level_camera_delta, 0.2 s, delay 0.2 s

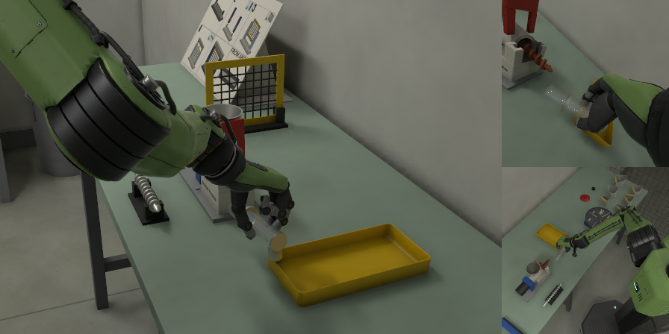R 26 541 875, 10 99 0, 85 -9 51, 24, tips 16 25 124, 24 64 125, 7 64 125, -10 43 56. Camera 615, 1 45 90, 100 -1 0

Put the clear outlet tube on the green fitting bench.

R473505499491481498485t502519495i499491497m499491496r500500500
